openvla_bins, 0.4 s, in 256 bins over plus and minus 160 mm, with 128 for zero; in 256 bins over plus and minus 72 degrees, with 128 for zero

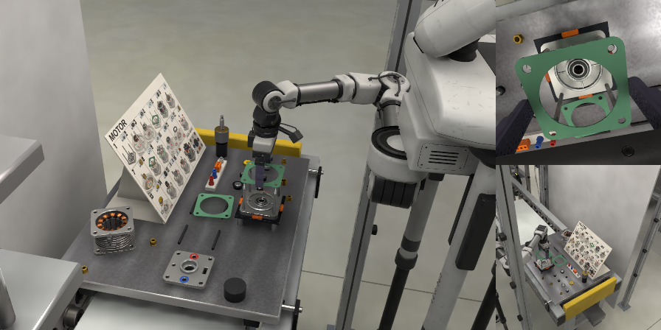R 42 16 1424, -4 83 56, -21 54 -82, 107. Base. Camera 965, 3 -83 -56

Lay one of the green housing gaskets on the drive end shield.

128 134 132 128 127 128 225 128 128 128
